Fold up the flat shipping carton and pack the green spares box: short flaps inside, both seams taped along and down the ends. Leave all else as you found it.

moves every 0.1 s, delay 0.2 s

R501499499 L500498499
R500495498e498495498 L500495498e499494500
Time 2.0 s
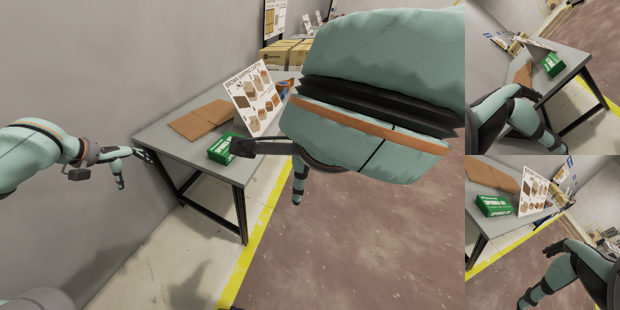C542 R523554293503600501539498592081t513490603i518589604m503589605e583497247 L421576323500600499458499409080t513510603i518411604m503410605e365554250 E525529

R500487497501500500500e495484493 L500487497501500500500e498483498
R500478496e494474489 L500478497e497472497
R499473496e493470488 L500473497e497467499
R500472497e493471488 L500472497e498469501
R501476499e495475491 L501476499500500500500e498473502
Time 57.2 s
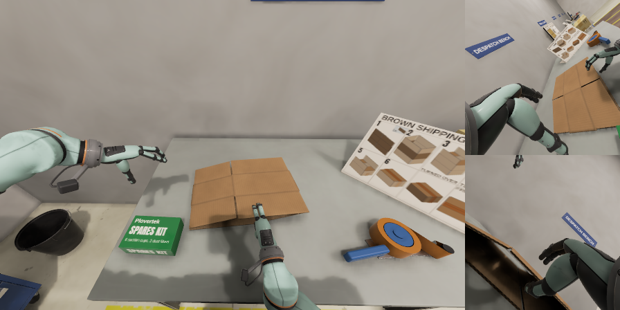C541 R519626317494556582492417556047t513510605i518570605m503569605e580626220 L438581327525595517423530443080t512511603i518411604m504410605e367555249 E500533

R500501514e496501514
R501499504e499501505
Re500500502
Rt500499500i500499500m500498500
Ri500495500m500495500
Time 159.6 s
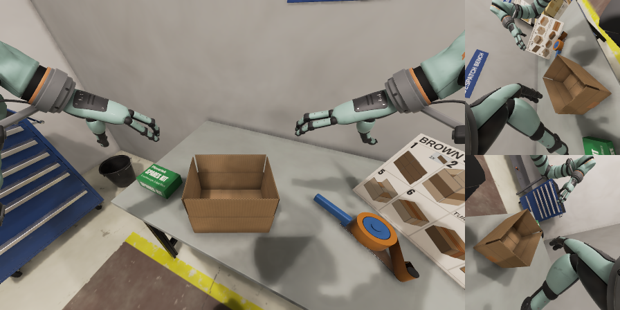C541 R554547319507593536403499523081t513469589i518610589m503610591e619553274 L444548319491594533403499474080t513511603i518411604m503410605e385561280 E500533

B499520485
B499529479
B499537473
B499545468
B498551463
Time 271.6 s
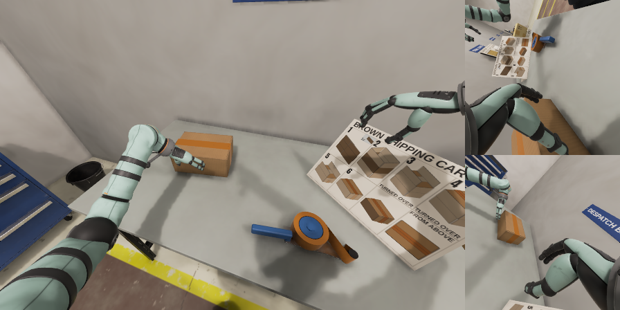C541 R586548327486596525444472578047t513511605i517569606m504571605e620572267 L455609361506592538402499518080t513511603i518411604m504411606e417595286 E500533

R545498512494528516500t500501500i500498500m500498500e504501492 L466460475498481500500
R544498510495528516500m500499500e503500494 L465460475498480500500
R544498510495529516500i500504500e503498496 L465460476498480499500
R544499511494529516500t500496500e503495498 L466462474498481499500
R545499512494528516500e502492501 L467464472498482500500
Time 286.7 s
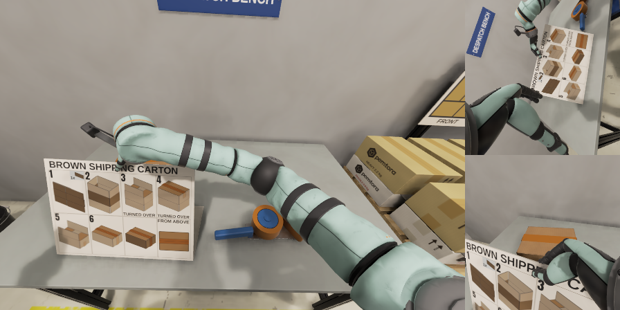C539 R423578328433572484502524597000t514534604i517543606m504542603e524565314 L368556260469594515455499411080t513511603i518411604m504411606e371570189 E482531

Rt504530484
hold
R502499500
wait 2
Rt503530484
hold
E502500
E519500
E548500
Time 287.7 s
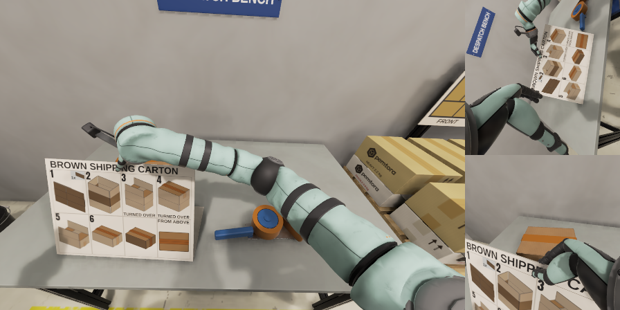C539 R424578329433572484502524597000t514533604i517543606m504542603e524566314 L368556260469594515455499411080t513511603i518411604m504411606e371570189 E482531

E578500
E596500
E593500
Rt502530484 E570500
hold
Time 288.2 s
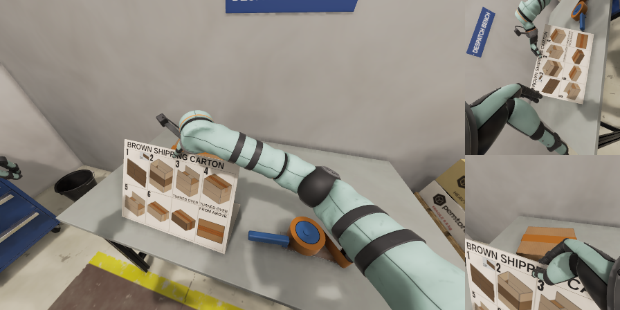C539 R461578348431572507534524591000t514533604i517543606m504542603e551565301 L386556301476594524428499431080t513511603i518411604m504411606e366569233 E501531

hold
hold
hold
hold
hold
hold
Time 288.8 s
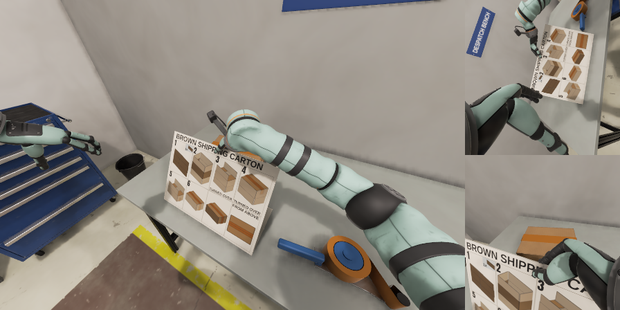C539 R484578353434572519550524583000t514533604i517543606m504542603e564565290 L401556321481594528416499445080t513511603i518411604m504411606e369569258 E512531

Rt500516493i499488495m500494496
Rt500499500i500499500m500499500
Ri500501500m500501500
Rt501499500i501502500m501502500
Rt500499500i500503500m500502500
Rt500498500m500503500
Rt499492500i500511500m500509501
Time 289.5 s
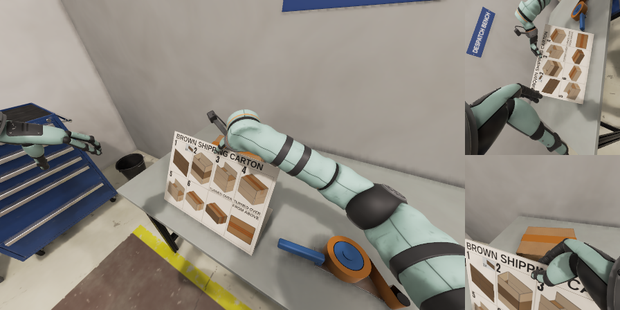C539 R484578353434572519550524583001t514531605i517545606m503544603e564565290 L401556321481594528416499445080t513511603i518411604m504411606e369569258 E512531

Rt499487500i501515500m500514502
Rt499483500i501517499m500517502
Rt500486500i501514499m500516501
hold
Rt500496500
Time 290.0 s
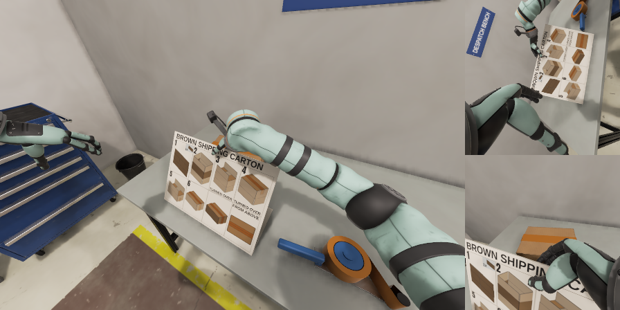C539 R484578353434572519550524583031t513517605i517562606m503560605e564565290 L401556321481594528416499445080t513511603i518411604m504411606e369569258 E512531

Ri500501500
hold
R503493500
R508483503
R511477505
R511476505
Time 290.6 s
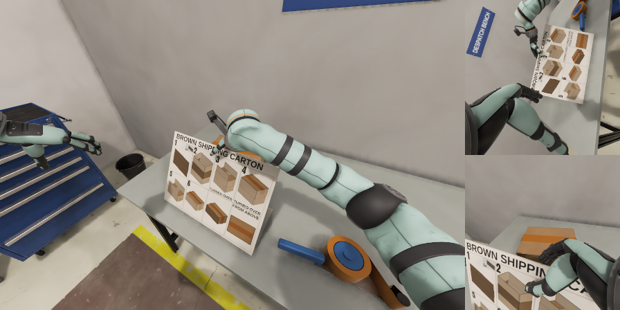C539 R484577353434572519550524583044t513511605i518568605m503568605e564565291 L401556321481594528416499445080t513511603i518411604m504411606e369569258 E512531

R513476504
R514475505
R515471506
R517465506
R519465503501497498500t500495500i500505500m500506500
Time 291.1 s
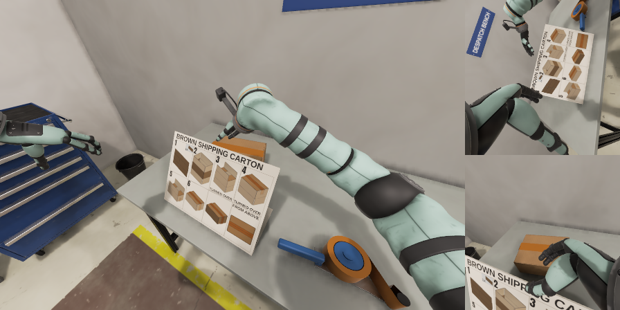C539 R491564356434572519550524583044t513511605i518568605m503568605e567558291 L401556321481594528416499445080t513511603i518411604m504411606e369569258 E512531

R523470499502494496500t500489500i500511500m500511500
R527477491504489493500t500484500i500516500m500516500
R533484481507483488500t500483498i500517499m500517500
R537490475508479485500
R537493471509476484500
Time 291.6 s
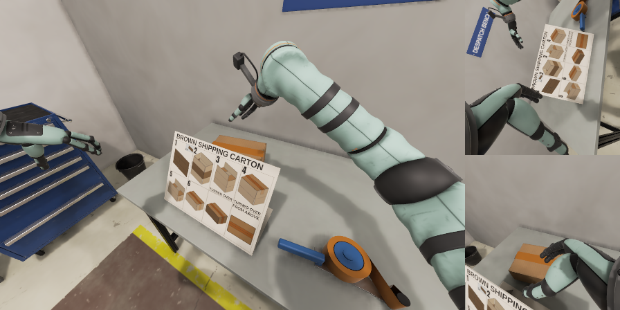C539 R502548357437576515543518589064t513501605i518578605m503578605e573549291 L401556321481594528416499445080t513511603i518411604m504411606e369569258 E512531

R537495469509475483500
R538495469509475482500
R538495469508474482500
R538495469508474482500e527506483
R537496468509474482500e525507483
